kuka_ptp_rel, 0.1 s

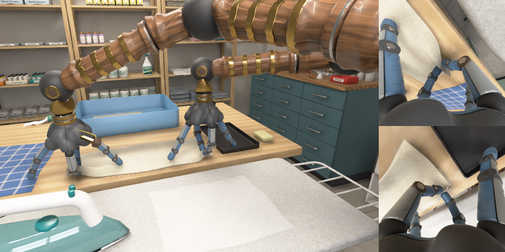R joints -23 85 -94 39 92 -84 -124, 696 318 25, -4 0 -100, -99 -10 4, 1, tips 0 -11 175, 124 0 174, -1 10 174, -127 0 173. L joints 14 101 123 67 -102 -62 -79, 714 741 21, 20 0 -98, -98 0 -20, 3, tips 0 11 176, 129 0 171, 0 -11 174, -128 0 171. Torso joints 303. Camera -67 622 424, 89 -29 -35, -32 -95 -2

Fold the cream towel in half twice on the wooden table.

R: GRIP(0.0)
L: GRIP(0.0)
L: SET_index({index_x -1.4, index_y 0.0, index_z 0.8})
L: SET_ring({ring_x 2.6, ring_y 0.0, ring_z 0.9})
